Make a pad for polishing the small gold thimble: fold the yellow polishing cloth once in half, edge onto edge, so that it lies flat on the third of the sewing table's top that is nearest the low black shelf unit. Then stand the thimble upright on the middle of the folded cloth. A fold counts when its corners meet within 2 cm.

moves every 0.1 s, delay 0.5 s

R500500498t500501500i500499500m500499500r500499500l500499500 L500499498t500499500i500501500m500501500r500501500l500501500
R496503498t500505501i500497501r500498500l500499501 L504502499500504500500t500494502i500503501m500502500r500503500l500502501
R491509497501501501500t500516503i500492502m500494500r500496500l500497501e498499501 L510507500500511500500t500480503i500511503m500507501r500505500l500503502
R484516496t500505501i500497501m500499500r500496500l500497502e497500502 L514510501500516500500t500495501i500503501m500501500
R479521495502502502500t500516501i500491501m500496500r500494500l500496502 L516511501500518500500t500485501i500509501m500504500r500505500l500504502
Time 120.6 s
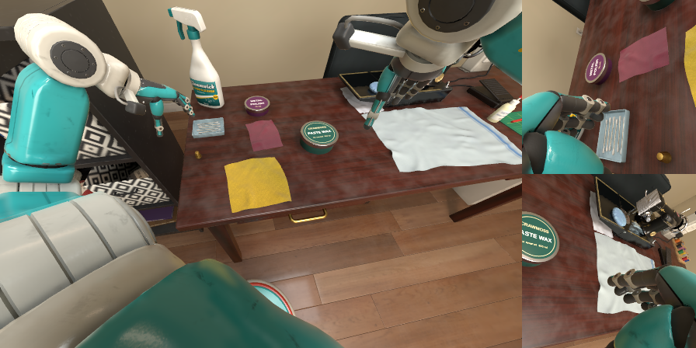C555 R542538302500600500557500582063t510492581i514569582m503570583r492570580l481569568e564518247 L458556318500600500442500418063t510508581i514431582m503430583r492430580l481431568e424554270

R475525495502502502500t500498499i500499499m500495500r500495500l500496502 L516511501501518500500t500505498i500500498m500503499
R473528495503502502500i500499499m500495500r500495500l500498501 L516512501501518500500t500503499m500504500r500504500l500503501
R472528495503502502500t500495499i500500499m500495500r500495500l500498501 L516512501500518500500t500505498i500496498m500505500r500503500l500502501
R472528495502502503500t500500499i500497500m500495500r500495500l500496501 L515511501500517500500t500500499i500501499m500504500r500504500l500503501
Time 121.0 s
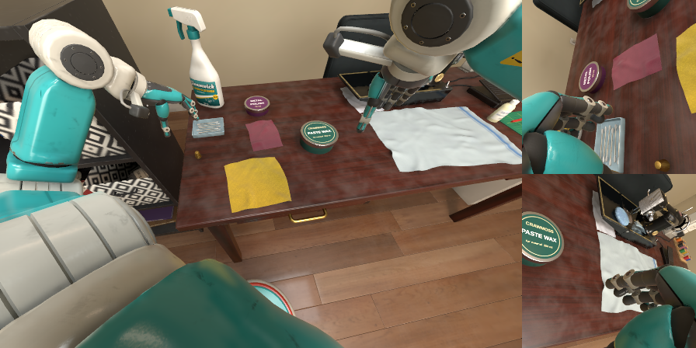C555 R538541301499600501558500581052t510502584i514564584m503566583r492566580l481566569e563518247 L461559318500600499432500427049t510495584i514438584m503435583r492434580l481434569e425554271

R472528494502502503500i500496500m500495500r500495500l500497501 L515511501500517500500i500504500m500505500r500504500l500504501
R472528494502502502500t500503500i500496500m500495500r500495500l500496501e482508510 L516511501500518500500t500493500i500506500m500502500r500506500
R473527495502502502500t500503500i500497500m500495500r500495500l500494500 L516511501500518500500t501481498i500511500m500506500r500504500l500504501
R475525495t500504500i500496500m500495500r500496500l500494500 L515510501500518499500t500492500i500504500m500502500r500505500l500504500
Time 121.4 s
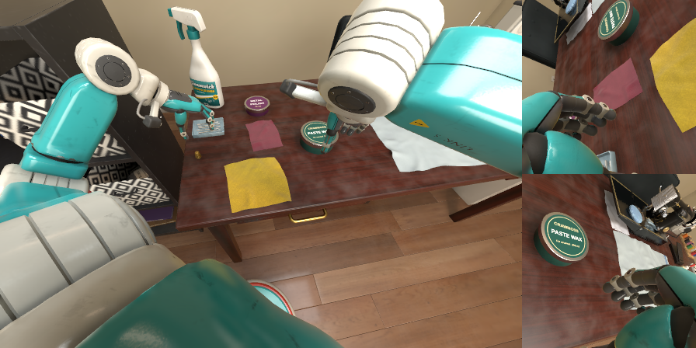C555 R525555300496600505561499579049t510502583i514561583m503561583r492559580l481563571e559523251 L469565320500600500413500450049t510498582i514438583m503439583r492439580l481438571e425553273

R477524496501501501500i500496500m500496500 L515510501500517499500t501483497i500510499m500507499r500503500
R478523496501501501500t500504500i500496500m500497500r500498500l500498500e481522506 L515510501500516500500t499505501i500501500m500501500r500501500l500501500
R480520496t500504500i500496500m500498500e483523504 L514511501501512500500m500504500r500502500l500502500e507482515
R484516496501500501500t500507499m500498499e486518502 L514512501501509500500e511501512
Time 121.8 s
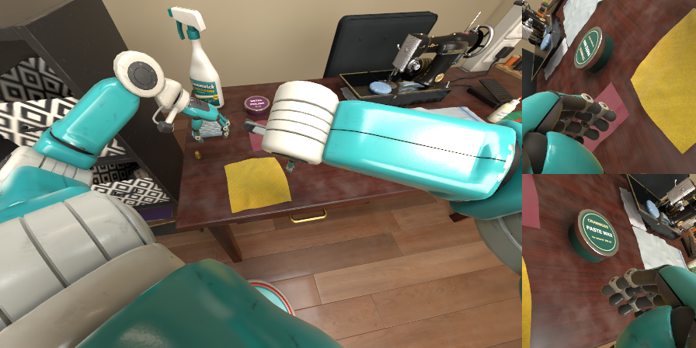C555 R515565298493600507563499578041t510505582i514557583m503555583r492554580l481557572e552528256 L475569321499600500404499471037t510491582i514444583m503443583r492444580l481442572e426549278

R487512496t502521495i500489498m500493499e488515501 L515513500500509500500t500504500m500502500
R488511497t500504500i500496500m500498500r500499500l500499500e489516500 L517513499500509500500t501500500i500501500m500502500r500502500l500502500
R489512497501501501500t500497501i500501500m500501501e489518499 L519514500500510500500m500501500
R489511497t499490502e489517498 L520514501500510500500t500499500
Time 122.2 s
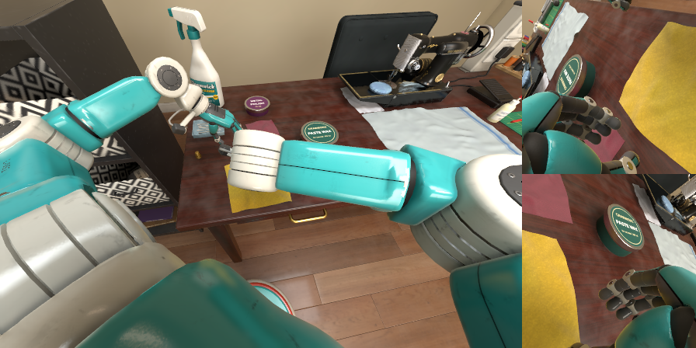C555 R505575297492599508564499577033t510509582i514552583m503551583r492551580l481553572e545536258 L481574322500600500400500493027t510485582i514450583m503447583r492447580l481445572e429541284

R493507498m500502500e492510499 L514509500500507500500
Re496504500
hold
hold
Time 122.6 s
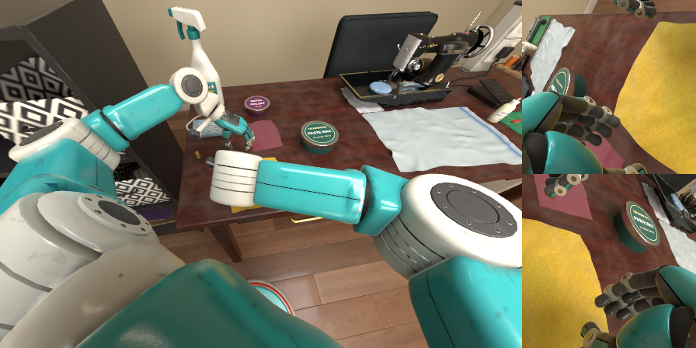C555 R500580296491599509564498577019t510518582i514546583m503548583r492550580l481552572e540543258 L488580323500600500400500506029t510488582i514450583m503450583r492449580l481448572e436549288

R501499498
hold
L500499497
hold
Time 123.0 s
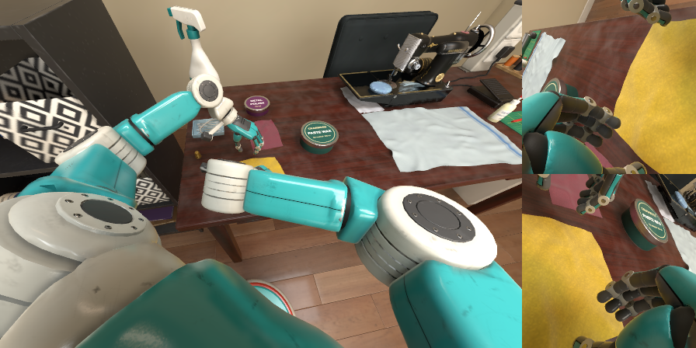C555 R498582296491599510564498577028t510512582i514550583m503550583r492550580l481552572e538545258 L492582324500600500401500513028t510488582i514450583m503450583r492450580l481448572e440553289

hold
hold
R502510498 L501509498
R503520498500501500500e501514495 L503519497500501500500
R503521498e499519494 L503522497
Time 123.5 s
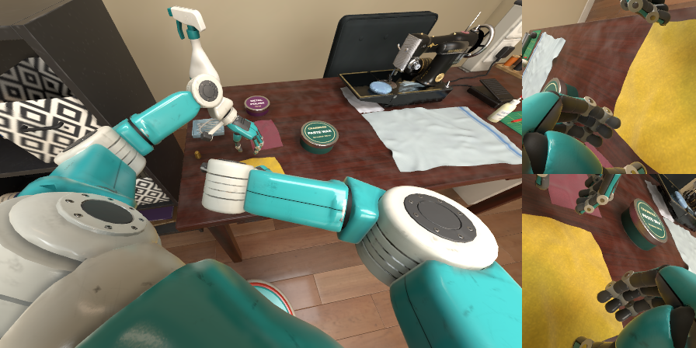C555 R498582296491599510564498576028t510512582i514550583m503550583r492550580l481552572e538545258 L492582323500600500401500513028t510488582i514450583m503450583r492450580l481448572e439552289

R502518497e498518494 L503518498
R502514498e498515494 L501514498
R501511498e497512495 L500511498
R500506498 L500506498
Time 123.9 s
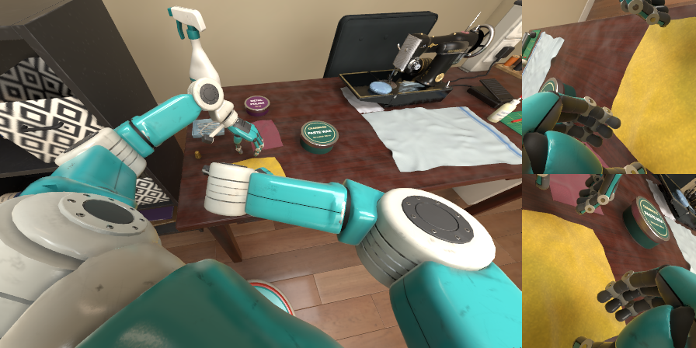C555 R499587296491599510565498576028t510512582i514550583m503550583r492550580l481552572e538548257 L492586323500600500401500513028t510488582i514450583m503450583r492450580l481448572e440554289

hold
hold
L500499499
hold
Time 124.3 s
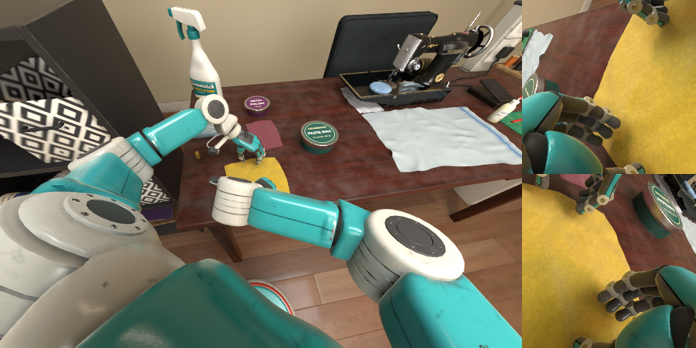C555 R499594295491599510565498576028t510512582i514550583m503550583r492550580l481552572e538555254 L493594323500600500401500513028t510488582i514450583m503450583r492450580l481448572e441557288

hold
L500499498
hold
R501499498
hold
hold
R500499498
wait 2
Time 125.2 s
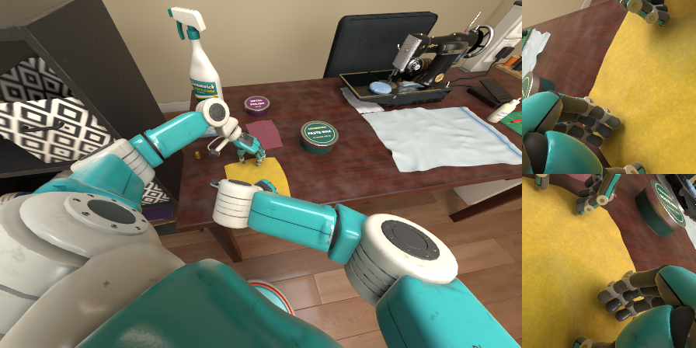C555 R499594295491599510565498576028t510512582i514550583m503550583r492550580l481552572e538555254 L493594323500600500401500513028t510488582i514450583m503450583r492450580l481448572e442557288

L500500498
R500500499 L500501498
R500501499 L500502498
R500502499 L500502499
R500502499 L500501499
R500502498 L500501498
L500502498
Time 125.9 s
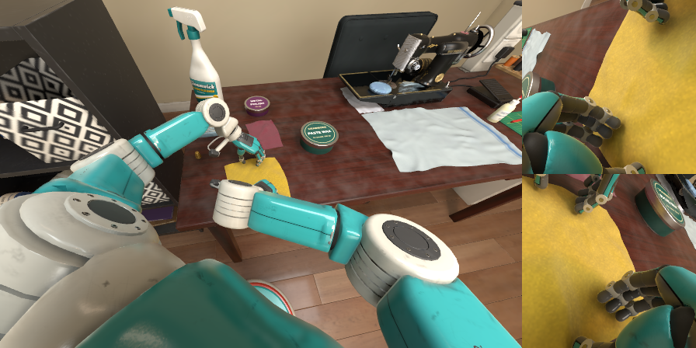C555 R499594295491599510565498576028t510512582i514550583m503550583r492550580l481552572e538555254 L493594323500600500401500513028t510488582i514450583m503450583r492450580l481448572e442558288

R501501499
R501502500t500505499i500498499r500494500l500494500 L500502499t501496500i500502500m500501500r500506500l500506500
R500502499t501511498i500495499m500498500 Lt501490498i500505499m500502499
R500501499t501514497i500494499m500498500 Lt501487497i500506499m500503499
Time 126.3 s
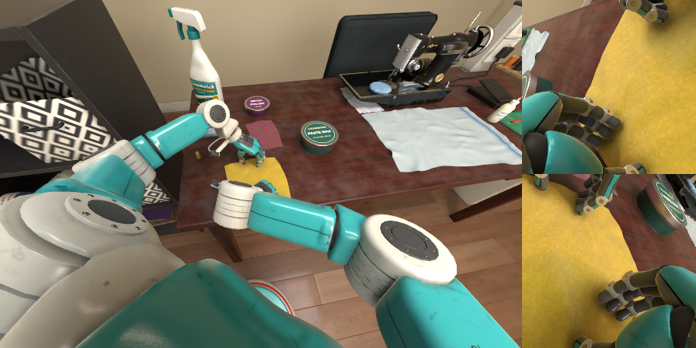C555 R499595295491599510565498576028t510512582i514550583m503550582r492550580l481552572e538556254 L493595323500600500401500513028t510488582i514450583m503450583r492450580l481448572e442558288

Li500506499m500503499r500503500l501502500
Rt500507498i500496499m500497500r500498500l500498500 Lt501492498m500503500r500502500l500502500
R500501498m500497500r500498500l500498500 Li500504499m500503500r500503500l500503500
Rt500502500i500497500r500498500l500498500 Lt500497500i500504500
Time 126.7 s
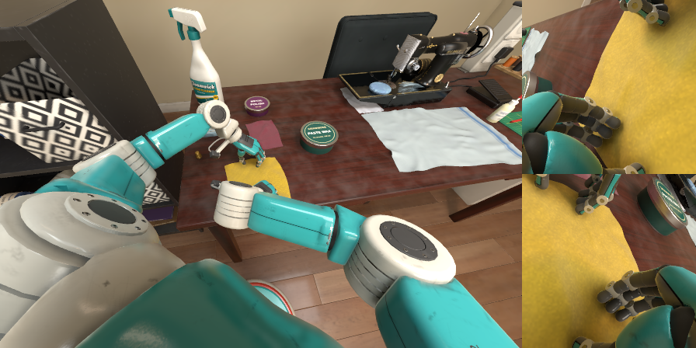C555 R499595296491599510565498576026t510513582i514549582m503549582r492548580l481549572e537556255 L493595324500600500401500513027t510488582i514451583m503450583r492452580l481451572e442558288

Rt500502500m500498500r500497500l501498500 L499501499m500502500r500502500l500502500
R500502498i500498500m500498500l501498500 L499501499t500498500i500503500r500502500l500502500
Rt500502500i500498500r500497500l500498500 Lt500498500m500502501r500502500l500502500
R500501498t500502500i500497500m500498501l500498500 L499502499500500501500t500498499i500503499m500502500r500502500l500502500
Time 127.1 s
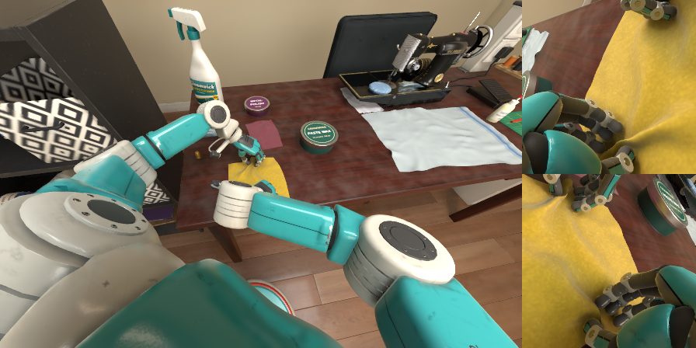C555 R499595296491599510565498576008t511526579i514542581m503546581r492544580l481545572e537556254 L493595324501600500401501513009t511475579i514457581m503455581r492457580l481456572e442558288

Rr500497500l500498500 Lr500502500l500502500
Rt500502499i500497499m500498500l500498500 Lt500498500i500503500m500502501r500502500l500502500
Rt500503499m500498500r500497500l500497500 Lm500501501
R500502498i500498499
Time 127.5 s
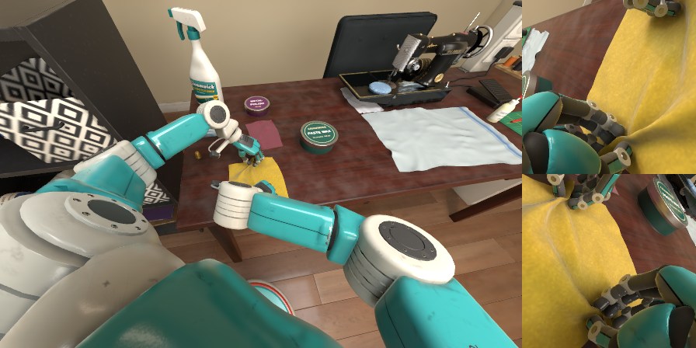C555 R499595296491599510565498576004t511528579i514540581m503544581r492542580l482542572e537556254 L493595324501600500401501513004t511473579i514460581m503457581r492460580l481458572e442558288

Lt500497499i499503499m500501500r500502500l501502500
Rr499498501 Lm500502500
hold
Ri500497500r500499500 Li500503500l500501500
hold
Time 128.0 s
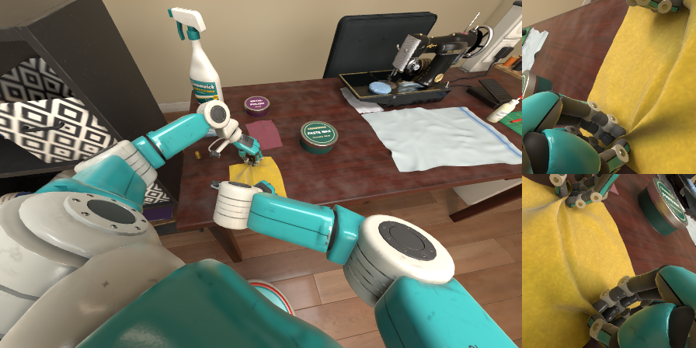C555 R499595296491599510565498576000t511530579i514538581m503540581r492539580l482538572e537556254 L493595324500600500401500514000t511471579i514462581m503460581r492462580l481461572e442558288

Rt500503499m500499500r500499500
R500497498i499497499l500499500 L499497499t500496499i500504499r500501500l500501500
R500488498500501501500r499500500 L499488499500500502500m500501500
R501480498500501502500t501504499i500496499m500499500r500499500 L500480498500500502500
R502477498500500503500l500499500 L501476498500500502500m500502500r500501500l500501500
R501476498499500503500 L500476498500500502500t500495498i500504499
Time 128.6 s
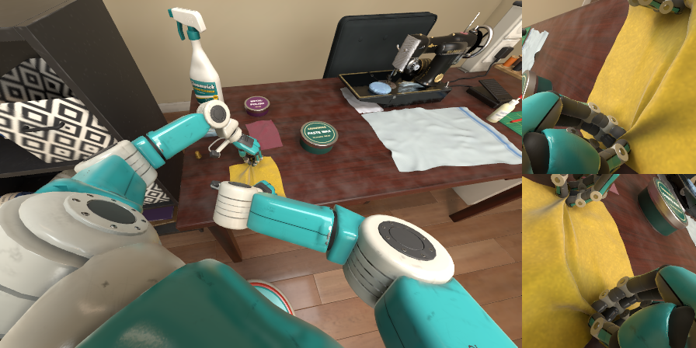C555 R499595296491599510565498576000t510529579i514538582m503540581r492539580l482538572e537556255 L493595324500600500401500514000t511471580i514462582m503461581r492464580l482463572e442558288

R499476498499500502500m500499500l500499500 L499476498500500502500r500501500
R496479498499500504500t500505498r500499500e501488504 L496478498499500505500
R491482498499500509500e501487504 L491481499498500509500i499505498r500501500l500501500
R487486499498500512500i499495498m500499500l500499500e500488504 L487486499498500512500
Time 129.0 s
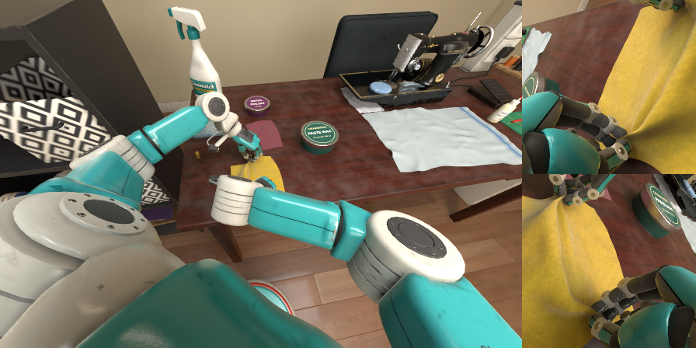C555 R499589295489599509565500576000t510530580i514538582m503539581r492538580l482537572e539553255 L493589324498600500401498514000t511471580i514462582m503462582r492465580l482464572e442555289

R484491499497500513500r500499500e498491503 L484491498497500513500
R487495499498500511500e498495502 L486495498498500511500
Re499498501
R499499498r500499500
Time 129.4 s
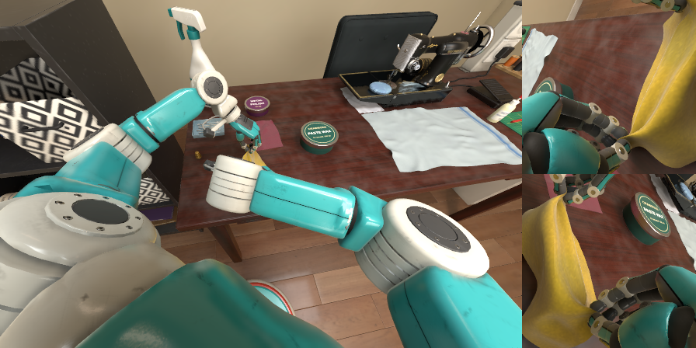C555 R497580295482598508565506576000t510530580i514538582m503538581r492537580l482536572e540548257 L491580324490599498401490514000t511471580i514462582m503462582r492466580l482464572e442552291

hold
hold
Rr500499500
hold
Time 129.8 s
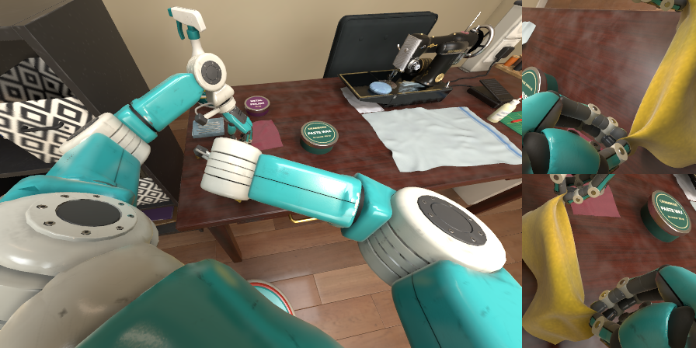C555 R492577295468595505564518575000t510530580i514538582m503538582r492536580l482536572e540545257 L486577324476597495404477514000t510471580i513462582m503462582r492466580l482465572e442549293

hold
Rr500499500
R501500499499501501500
R506504500496503504500e505500499 L506503500498499506500
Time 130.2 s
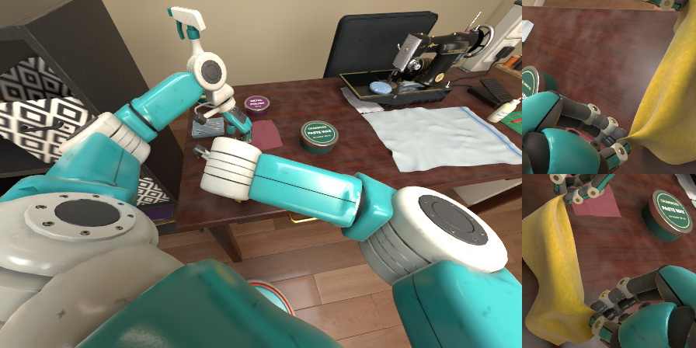C555 R492577295468595505563518575000t510530580i514538582m503538582r492535580l482535572e539545257 L486577324476597495404477514000t510471580i513462582m503462582r492466580l482465572e442549293

R512508502492506508500r500499500e511499498 L514509502497499513500
R518510504489508509500e513501497 L521511503497500515500
R521510504487509508500e511501497 L523511503497500513500
R521511503488508506500e511499497 L522510502498500509500
R521512503492505504500e511500497 L521511502499500506500
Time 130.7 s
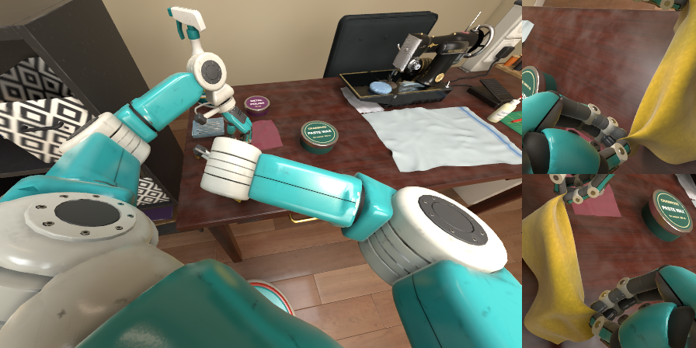C555 R492577295467594504564519574000t510530580i514538582m503538582r492534580l482535572e540545257 L486577324475597495404476514000t510471580i513462582m503462582r492466580l482465572e444550293

R521512503496503503500 L520512502500500505500
R521513503498501503500 L520512502500500503500
R519513502 L518512502
R516512501 L515512502
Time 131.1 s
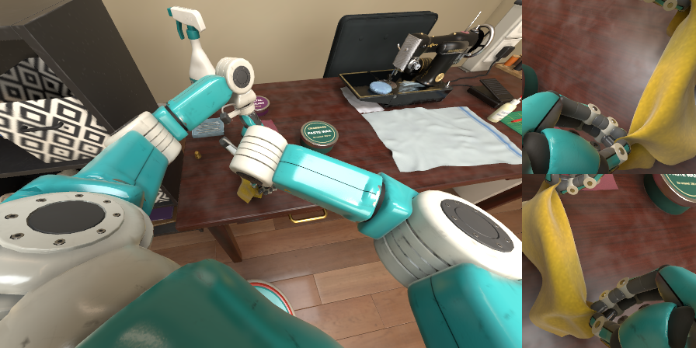C555 R499582297456589493569539562000t510530580i514538582m503538582r492533580l482535572e545545256 L494582325457590490410459515000t510471580i513462582m503462582r492466580l482465572e458552298

R514511501500500500500 L513511501
R513511501 L512511500
R511508501501500497500t501504499 L510507500501500497500t500497499i500504499r500499500l500499500
R507505500502500492500 L507503499502500492500t500504501i501499500m500498500r500495500l500495500
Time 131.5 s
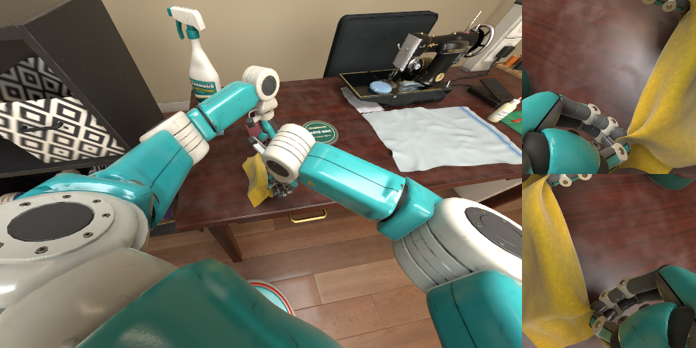C555 R507587299451587489569546556000t510530580i514538582m503538582r492533580l482535572e550547254 L502587327452587489413453516000t510471580i513462582m503462582r492466580l482465572e468553299

R504501500503500487500t501501500i500497499m499500500r500502500l500502500 L504501498503500486500t500509502i501495501m500495501r500494500l500493500
R503499500504500483500t500495501i500501500m500502501r500506500l500505500 L502499497504500483500t500510502r500493500l500492500
R503499500504500482500t500487502i500507500m500507501r500510500l500510500e485500506 L502499497504500482500t500511502i500493501m500494501r500492500l500493500
R503500500504500482500t500489502i500504500m500504501r500507500l500506500e484506503 L503500498504500482500t500505501i500497500m500497500l500495500
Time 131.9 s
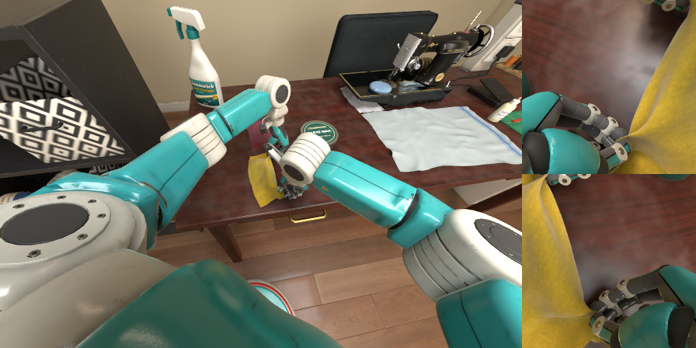C555 R513592300452587489569545556000t510530580i514538582m503538582r492533580l482535572e553549252 L508592328452587489413454516000t510471580i513462582m503462582r492466580l482465572e473553299

R503501500504500482500t500488501i500508500m500506500r500508500l500507500 L503501498504500482500t500505500i500496500m500496500r500494500l500495500
R502502499504500482500m500504500r500506500l500505500e483504504 L503501498504500482500
R503503499503500486500t500496500 L503502498503500487500r500498500
R503504499502500492500e492507500 L503503499502500493500
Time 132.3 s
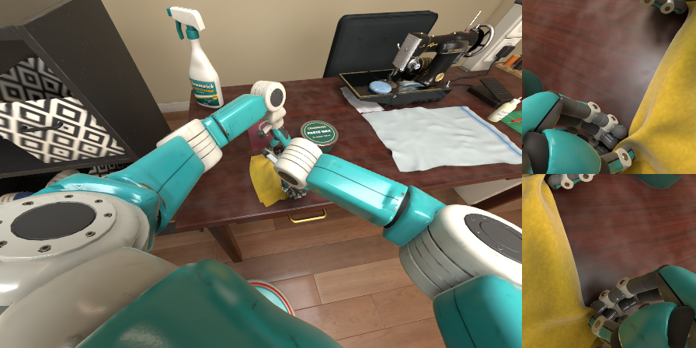C555 R516593301470595493576528558000t510528580i514538582m503539582r492536580l482538572e549548254 L510593329471595494405472514011t510479582i514458583m503458583r492460580l482458572e467557297

R503502499e496506499 L502503499
hold
L500501498500500500500t499499500
hold
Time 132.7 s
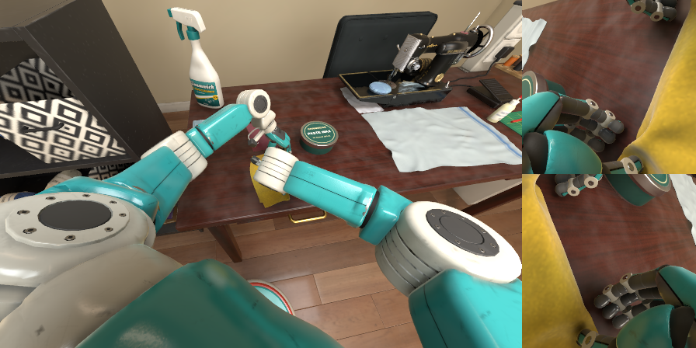C555 R517595301495600499580505559021t510516582i514546582m503546583r492546580l481547572e543550255 L512594329496600499401496513021t510484582i514454583m503454583r492453580l482452572e461561294

Rt499502500
Rt499501500r500501500l500501500 L500500499t499500500i500499500m500499500r500499500l500498500
R501497499 L500489499
R501491498i500501500m500501500l500502500 L500476498t499501500i500498500m500498500r500498500l500498500
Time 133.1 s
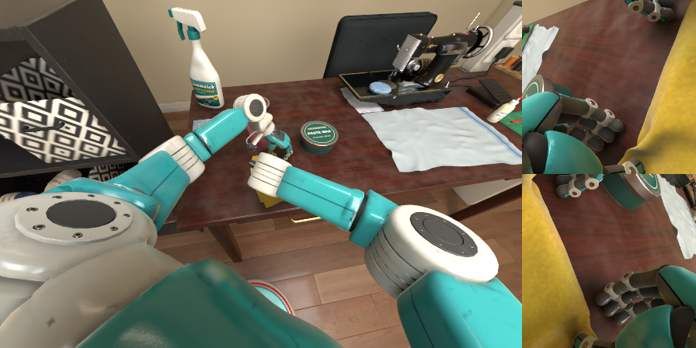C555 R518595302500600500581500559023t510514582i514547582m503547583r492547580l481548572e543551255 L513595329500600500401500513022t510486582i514453583m503453583r492453580l482452572e461561294

R500484498t500500501r500501500 L496469498500499500500t500502500
R500481498t500498500i500502500m500502500r500502500l500502500 L490470497500497500500l500499500
R501480497m500502500 L483479498500492500500m500499500
R503480496t500498500m500502500 L478488499500486500500i500499500
R506482495 L473494499500482500500
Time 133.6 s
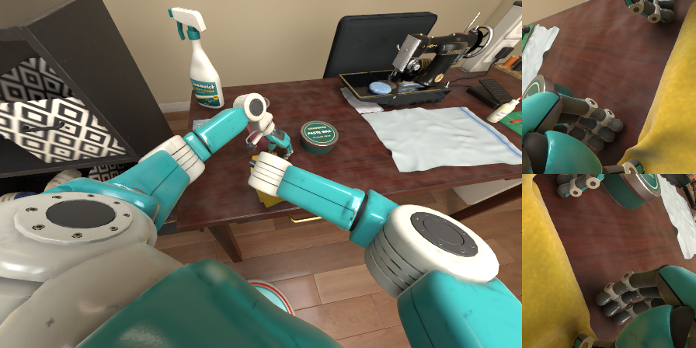C555 R519594302500600500581500559023t510514582i514547582m503547583r492548580l481549572e543550255 L513592329500600500401500513023t509486582i514453583m503453583r492452580l482450572e461560295

R510484492500499500500i500501500l500501500 L470497498500481500500r500499500l500499500
R515488489 L469499499500481500500
R519491487500498500500 L469500499500481500500m500499500
R521494486500498500500e523491492 L468500499500481500500
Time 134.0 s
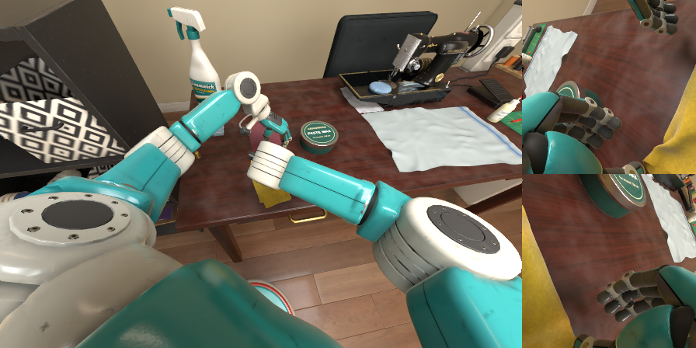C555 R519587301500600500581500559026t510513582i514549582m503549583r492550580l481551572e545546256 L508582329500600500400500505026t509487582i514451583m503451583r492451580l481449572e453557294

R521496485500498500500t500499500r500501500e523487491 L467499499500482500500t500501500i500499500
R521496485500498500500e522486490 L468499499500482500500
R521496485500497500500e522486488 L469500498500482501500r500499500e480485485
R522496485e521489487 L469500497500482501500e486501482
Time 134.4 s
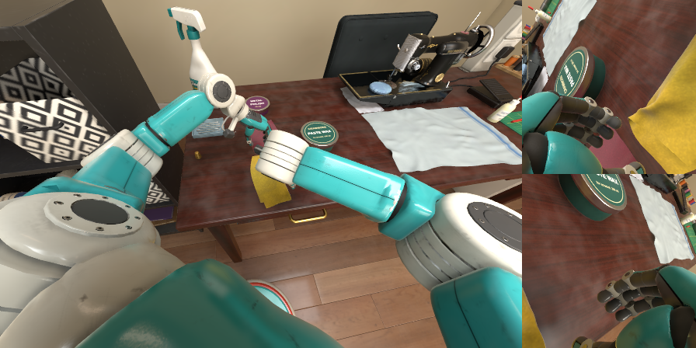C555 R525581298500600500580500561028t509512582i514550582m503550583r492550580l481552572e553544254 L494581329500600500404500474027t509487582i514450583m503451583r492450580l481449572e440554289

R522496485500498500500m500501500 L468500498500481500500t501501500l500499500
R521496485500498500500 L467500499500481500500
R521496485500498499500 L468500499500481500500
R520496486500498499500 L470501499500483500500
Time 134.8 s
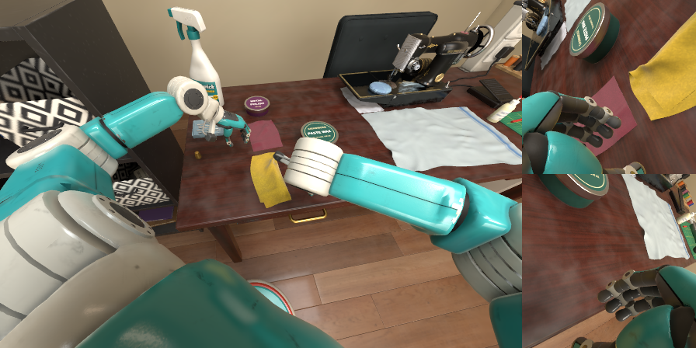C555 R534579292500600500577500563029t509511582i514550582m503550583r492551580l481552572e563538250 L481581330500600500414500449028t509488582i514450583m503450583r492450580l481449572e429546282

R519496487500498500500l501501500 L471504499500485501500
R515497489500498500500 L473509499500486501500
R512498491 L475512499500488500500
R507499494 L483509499500493500500
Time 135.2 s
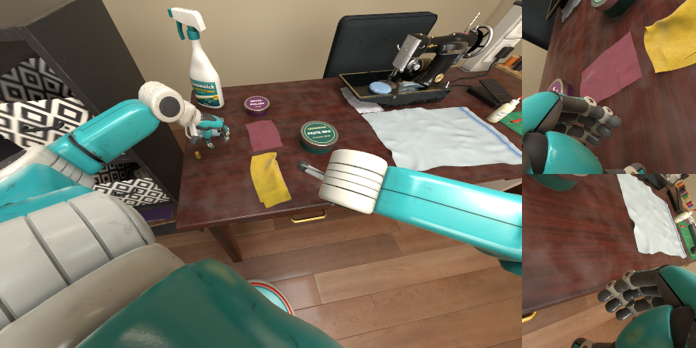C555 R542578287500600500576500565029t509511582i514550582m503551583r492551580l481552572e571536242 L469581330500600500429500430029t510489582i514450583m503450583r492449580l481448572e425552273

hold
hold
hold
hold
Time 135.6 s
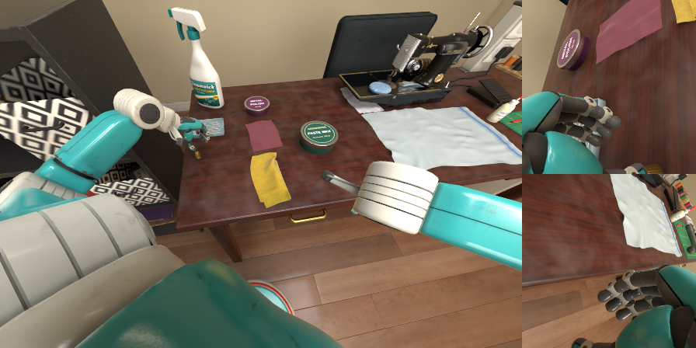C555 R549576282500600500574500568029t509511582i514550582m503551583r492551580l482553572e577534236 L455585330500600499447500415029t510489582i514450583m503450583r492449580l481448572e424557267

hold
L501499499
hold
hold
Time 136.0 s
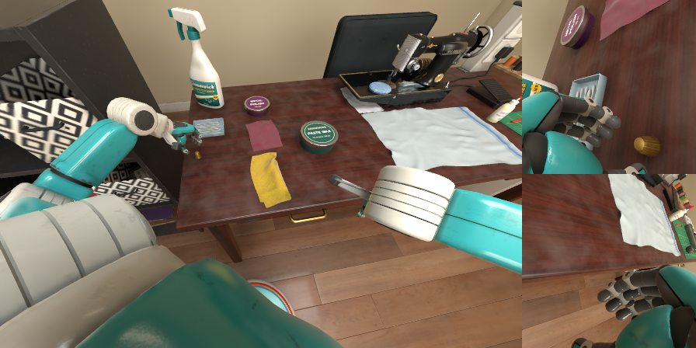C555 R550576282500600500574500568029t509511582i514550582m503551583r492551580l482553572e577534235 L454586330500600499449500414029t510489582i514450583m503450583r492449580l481448572e424557266

L511498498502500499500
L523497497504501498500
L534497497505502497500
L541497497506503496500
L543498497506503496500
L541499496506503496500
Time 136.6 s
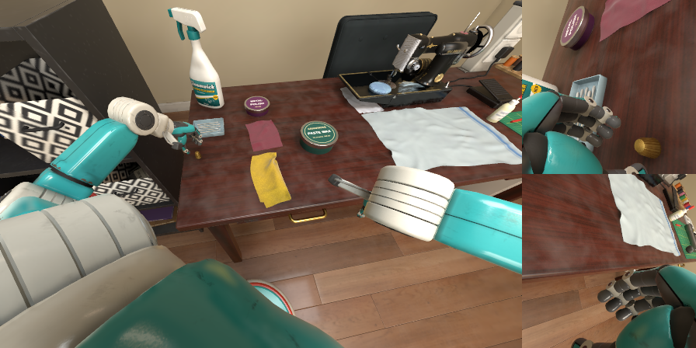C555 R550576282500600500574500568029t509511582i514550582m503551583r492551580l482553572e577534235 L454586330500600500449500414029t510489582i514450583m503450583r492449580l481448572e424557267

L539499496506503496500
L537500496505502497500
L531500497504502497500
L524500498504501497500
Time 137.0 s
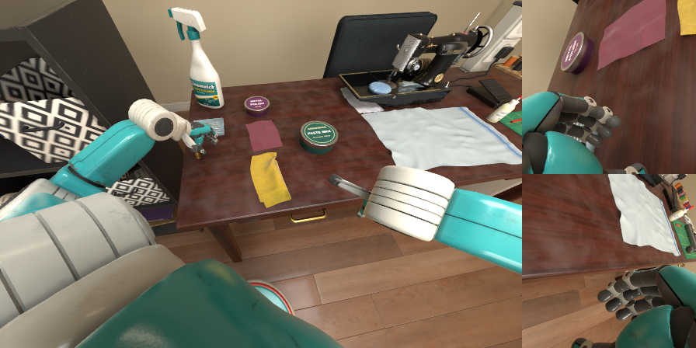C555 R550576282500600500574500567029t509511582i514550582m503551583r492551580l482553572e577534235 L472585330505600508446510416029t510489582i514450583m503450583r492449580l481448572e427559271

L513500498
hold
L500499498
hold
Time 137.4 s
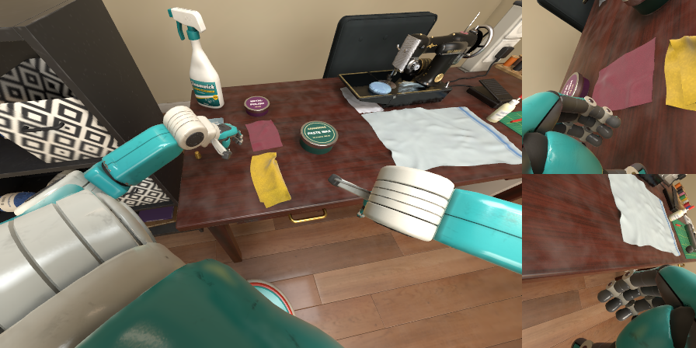C555 R550576282500600500574500567029t509511582i514550582m503551583r492551580l482553572e577534235 L486586329510598515444518419029t510489582i514450583m503450583r492449580l481448572e432562276

L501500498
L510505498502501499500
L518510497503501498500
L520511496503501498500
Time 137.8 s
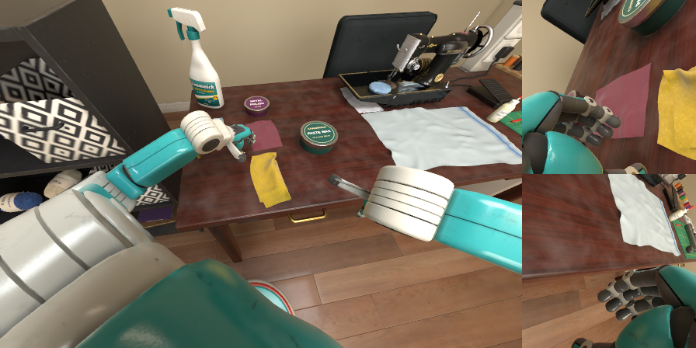C555 R550576282500600500574500567029t509511582i514550582m503551583r492551580l482553572e577534235 L491586329512598517444521420029t510489582i514450583m503450583r492449580l481448572e434564276

L516510496
L509511497502500499500
L503511498501500500500
hold
hold
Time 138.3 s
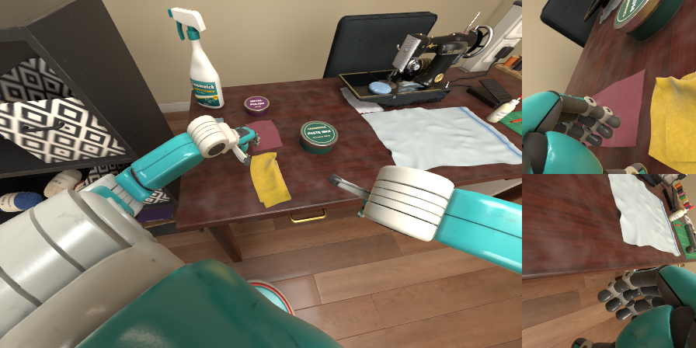C555 R550576282500600500574500567029t509511582i514550582m503551583r492551580l482553572e577534235 L497589329514597520444524421029t510489582i514450583m503450583r492449580l481448572e438568276

hold
hold
hold
L499500499
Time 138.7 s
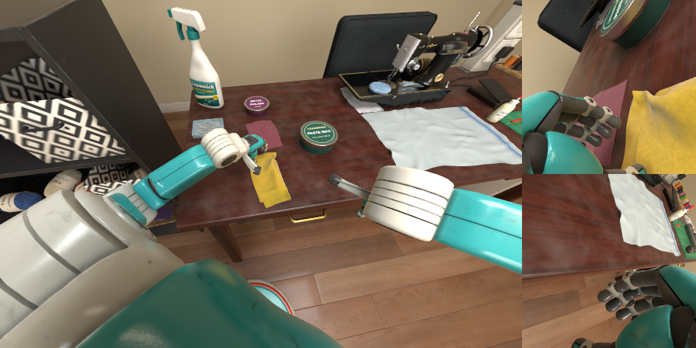C555 R550576282500600500574500567029t509511582i514550582m503551583r492551580l482553572e577534235 L499593328514597521444526421029t510489582i514450583m503450583r492449580l481448572e441571275

hold
hold
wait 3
L500500499
hold
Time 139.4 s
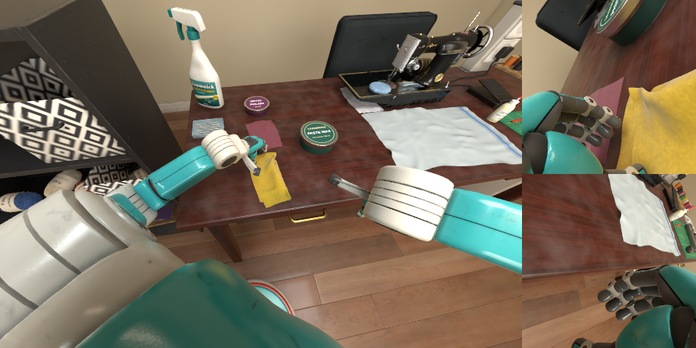C555 R550576282500600500574500567029t509511582i514550582m503551583r492551580l482553572e577534236 L499594329514597521444525421029t510489582i514450583m503450583r492449580l481448572e441571275

L500501499
L499501501t499500500
L499500503
L498500504
L498499504
L497499505t499501501
L498499504t499502501
L498499503
L499500502
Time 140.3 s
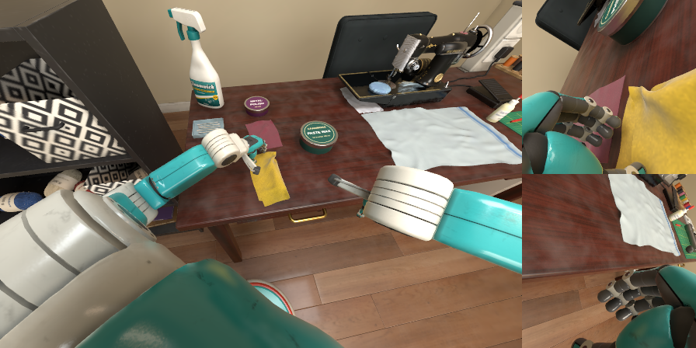C555 R550577282500600500574500568029t509511582i514550582m503551583r492551580l482553572e577534236 L498594330514597521444525421028t510488582i514450583m503450583r492449580l481448572e441570276

Lt499501500
hold
hold
R491501503502497500500 L500494498
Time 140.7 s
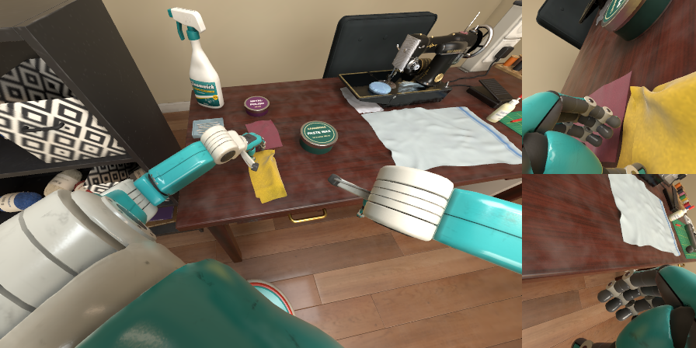C555 R550576282500600500574500567029t509511582i514550582m503551583r492551580l482553572e577534236 L497594332514597521444525421029t510489583i514450583m503450583r492449580l481448572e441570277

R482502507503494500500 L500488497500501500500
R473504510504491500500 L500489497501506499500t500500499
R467505512506489499500 L501494497501512499500
R464506514507488499500 L501498496500516499500t501499500
R463506514506487499500l500499500 L501498496500518500500
